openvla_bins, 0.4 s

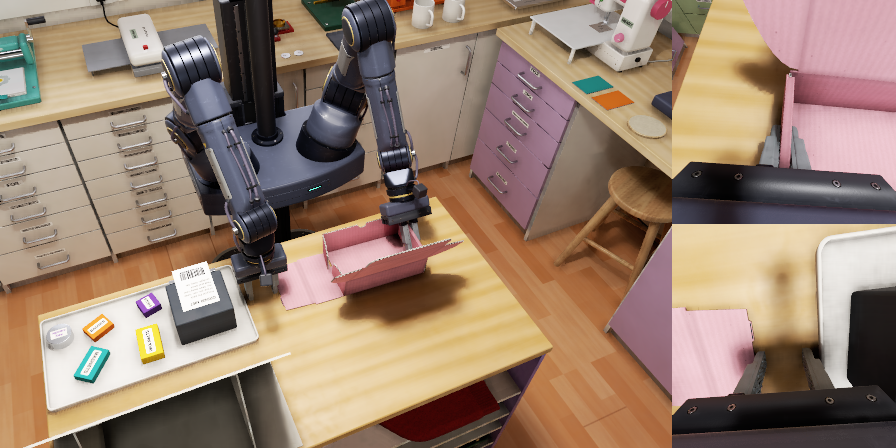R -166 150 1283, -3 69 72, -93 25 -27, 45. L 184 59 1364, 21 96 16, -93 25 -27, 9. Base. Camera 1051, 2 -69 -73

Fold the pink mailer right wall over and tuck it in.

134 126 129 128 129 128 107 128 128 128 128 128 128 18 128 128 128
